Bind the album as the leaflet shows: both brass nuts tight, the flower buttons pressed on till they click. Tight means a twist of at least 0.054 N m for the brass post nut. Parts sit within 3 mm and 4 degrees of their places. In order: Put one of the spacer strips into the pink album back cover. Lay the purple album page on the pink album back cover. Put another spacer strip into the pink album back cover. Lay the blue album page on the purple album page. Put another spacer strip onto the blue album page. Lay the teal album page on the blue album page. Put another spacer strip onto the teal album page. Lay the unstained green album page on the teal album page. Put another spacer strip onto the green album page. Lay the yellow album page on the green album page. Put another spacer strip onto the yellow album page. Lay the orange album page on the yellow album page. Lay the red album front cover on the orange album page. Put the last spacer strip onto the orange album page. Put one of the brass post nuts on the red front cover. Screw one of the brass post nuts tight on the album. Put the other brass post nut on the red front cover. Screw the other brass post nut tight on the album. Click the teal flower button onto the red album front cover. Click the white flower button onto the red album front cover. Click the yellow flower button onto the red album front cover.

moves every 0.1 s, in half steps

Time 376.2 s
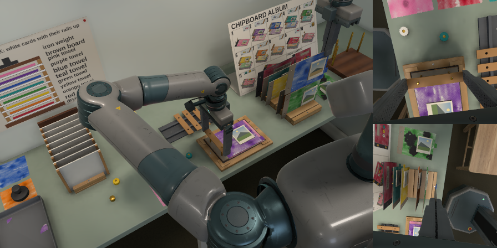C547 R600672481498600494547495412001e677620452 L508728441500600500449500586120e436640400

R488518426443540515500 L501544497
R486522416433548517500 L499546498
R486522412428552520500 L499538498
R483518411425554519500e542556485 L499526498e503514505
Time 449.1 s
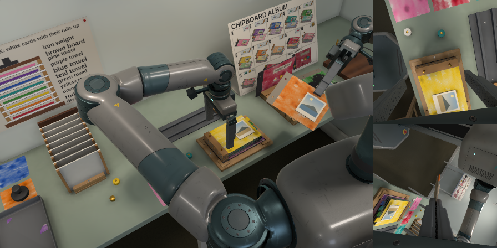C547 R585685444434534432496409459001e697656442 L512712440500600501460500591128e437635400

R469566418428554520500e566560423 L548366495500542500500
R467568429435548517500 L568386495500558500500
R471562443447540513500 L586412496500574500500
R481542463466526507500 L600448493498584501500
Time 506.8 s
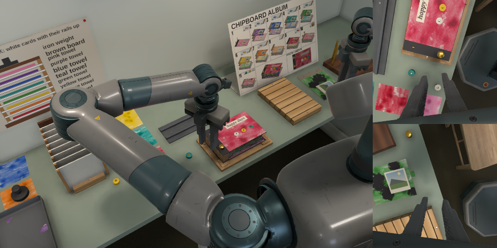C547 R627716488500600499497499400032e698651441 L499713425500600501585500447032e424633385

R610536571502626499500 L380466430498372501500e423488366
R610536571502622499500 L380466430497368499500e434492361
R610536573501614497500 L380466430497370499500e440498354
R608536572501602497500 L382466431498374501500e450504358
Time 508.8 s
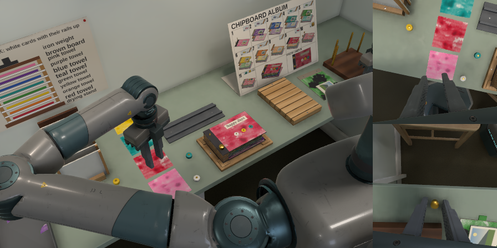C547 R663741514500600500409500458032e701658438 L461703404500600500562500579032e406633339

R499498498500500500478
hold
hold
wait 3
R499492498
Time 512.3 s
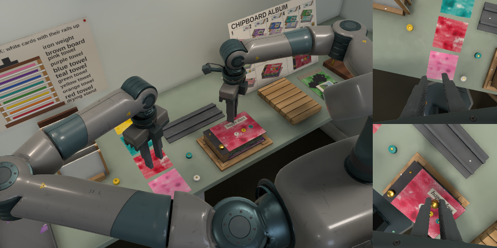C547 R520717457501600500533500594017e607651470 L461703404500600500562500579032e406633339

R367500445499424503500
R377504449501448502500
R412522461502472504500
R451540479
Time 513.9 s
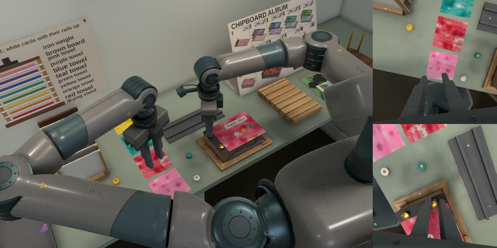C547 R503724449500600500503500600017e587655464 L461703404500600500562500579032e406633339

R502508499
R504508498500508500500
R504508498500546500500
R504508498500592500500
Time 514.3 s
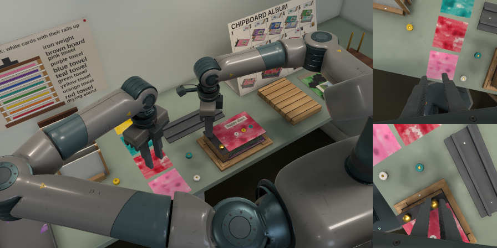C547 R503724449500600500518500598017e587656464 L461703404500600500562500579032e406633339

R504508498500624500500
R504508498500636500500
R504508498500638500500
R504508498497638499500
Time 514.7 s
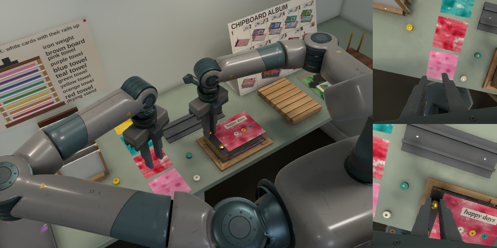C547 R504725449500600501583499555017e587657464 L461703404500600500562500579032e406633340

R501504497498638501500
R501500497500640500500
R501500497500640500500
R499500498500640500500
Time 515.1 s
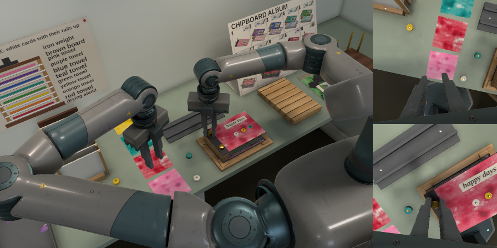C547 R504725449501600500597500475017e587658464 L461703404500600500562500579032e406633339

R501500497500638500500
R501500497500638500500
R501500497500638500500
R501500497500638500500
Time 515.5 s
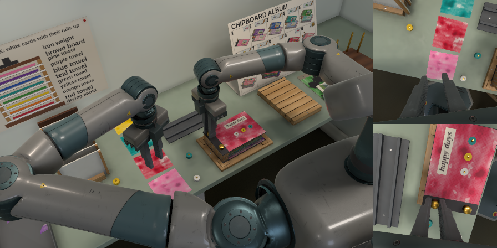C547 R504725449501600500546500411017e587659464 L461703404500600500562500579032e406633339

R499500498500638500500
R499500498500640500500
R499500498500640500500
R499500498500640500500
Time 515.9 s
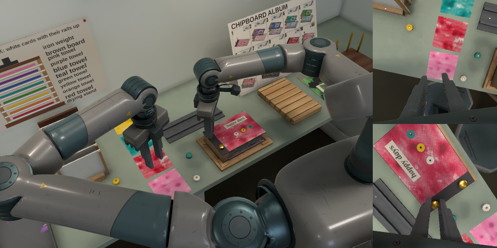C547 R504725449501600500465500406017e587661464 L461703404500600500562500579032e406633339

R499500498500638500500
R499500498500638500500
R499500498500638500500
R500500500500638500500
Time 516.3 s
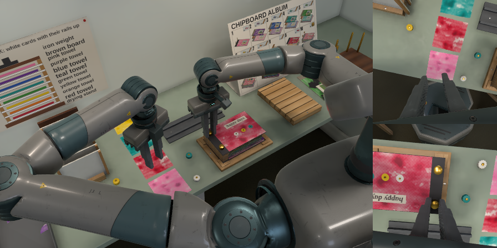C547 R504725449500600499407500464017e587663464 L461703404500600500562500579032e406633339

R500500500502640499500
R500500500502640499500
R500500500502640499500
R499500498500638500500
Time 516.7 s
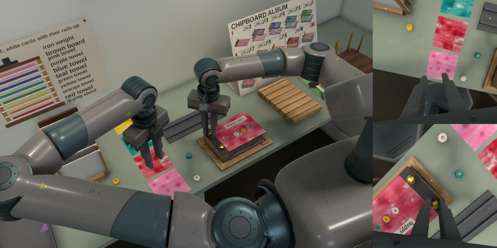C547 R504725449500600500407500536017e587665464 L461703404500600500562500579032e406633339

R501500497500636500500
R501500497500606500500
R499500498500560500500
hold
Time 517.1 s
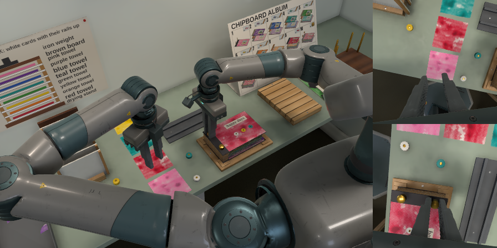C547 R504725449500600500448500585017e587667463 L461703404500600500562500579032e406633339

R499500498500506500500
hold
hold
R499498498500452500515e502470504
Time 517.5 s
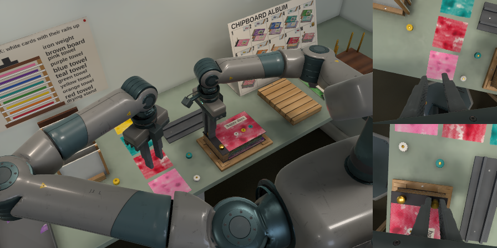C547 R504725449500600500450500587017e587667463 L461703404500600500562500579032e406633339

R499496498501406502509
R502496499501372502500
R504496498501364502500
R504496500500362500500
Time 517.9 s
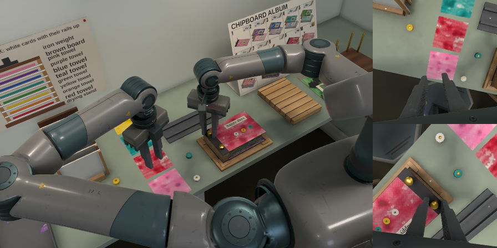C547 R503725449500600500404500529026e587662464 L461703404500600500562500579032e406633339

R502496499500362500500
R502498499500362500500
R501498497498360501500
R502498499499360503500
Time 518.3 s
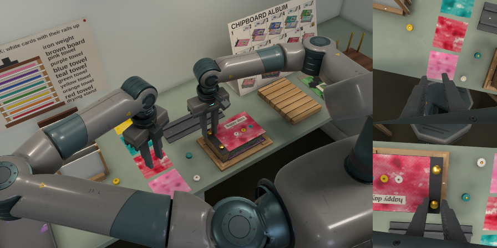C547 R503725449501600500415500447026e587660464 L461703404500600500562500579032e406633339

R502498499499362503500
R504498498501362502500
R504498498501362502500
R502498499500362500500
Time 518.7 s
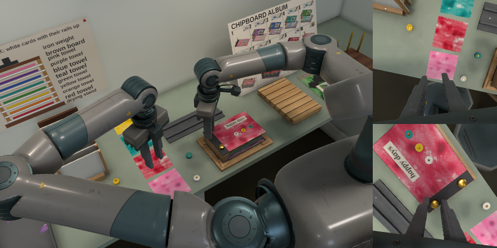C547 R503725449500600500472500404026e587658464 L461703404500600500562500579032e406633339

R502498499500362500500
R502498499500362500500
R502498499501360502500
R502498499501360502500
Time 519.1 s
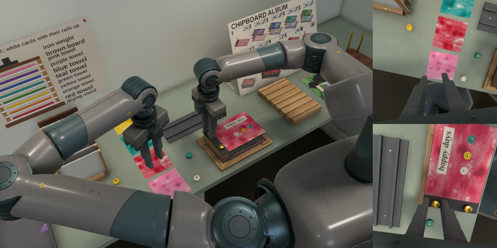C547 R503725449500600500562500422026e587657464 L461703404500600500562500579032e406633339

R504498498500362500500
R504498498500362500500
R502498499500362500500
R502498499500362500500
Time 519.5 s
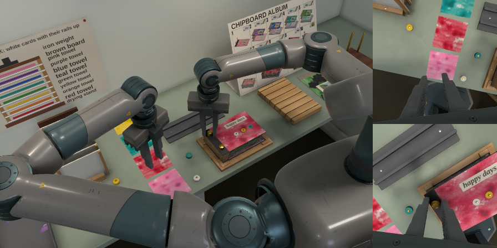C547 R503725449500600500600500494026e587656464 L461703404500600500562500579032e406633339

R502498499500362500500
R502498499500362500500
R502496499500360500500
R502496499500360500500
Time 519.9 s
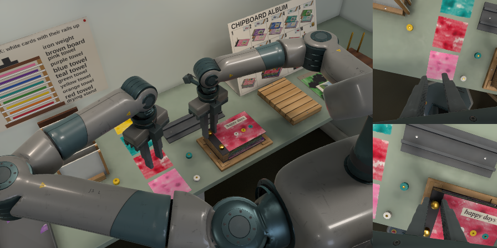C547 R503725449500600500571500571026e587655464 L461703404500600500562500579032e406633339

R503498497501362502500
R503498497501364502500
R504498498500396500500
R503498501500442500484
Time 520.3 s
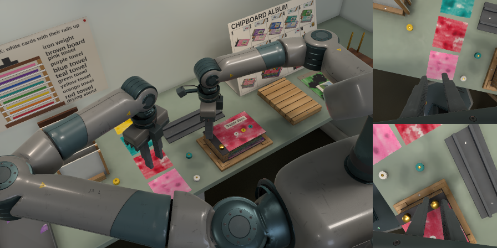C547 R503725449500600500510500600026e587655464 L461703404500600500562500579032e406633339

R502498499500510500500
R502498499500574500500
R502498499500616500500
R502498499500634500500
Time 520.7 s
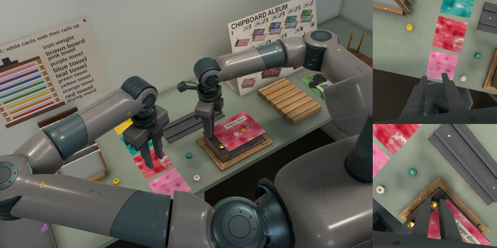C547 R503725449500600500536500593017e587655464 L461703404500600500562500579032e406633339

R501498497500638500500
R501498497500638500500
R501498497500638500500
R501498497500638500500
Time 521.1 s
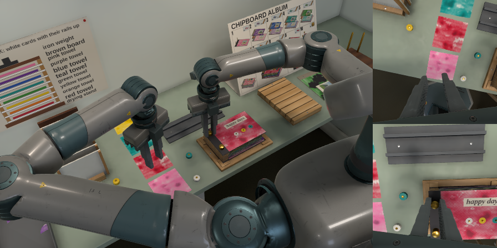C547 R504725449500600500597500525017e587656464 L461703404500600500562500579032e406633339

R501498497500638500500
R501498497500638500500
R501498497500640500500
R501498497500640500500
